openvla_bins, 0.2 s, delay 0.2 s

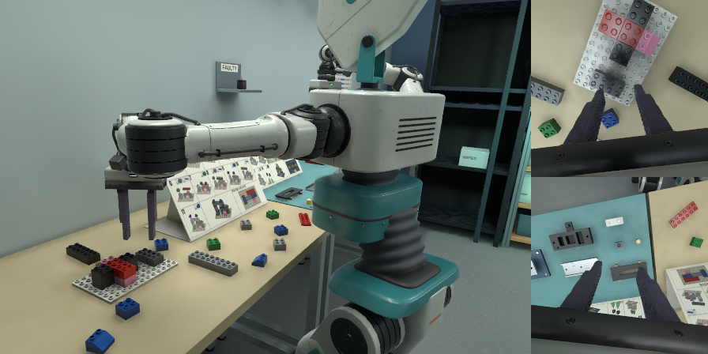R 215 -192 1331, -4 97 26, -76 14 -63, 57. L -305 138 859, -4 97 25, -100 -2 -7, 48. Base. Camera 438, 4 -97 -25

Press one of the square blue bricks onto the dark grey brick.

128 128 128 128 128 128 113 134 129 147 129 111 124 90 128 128 128
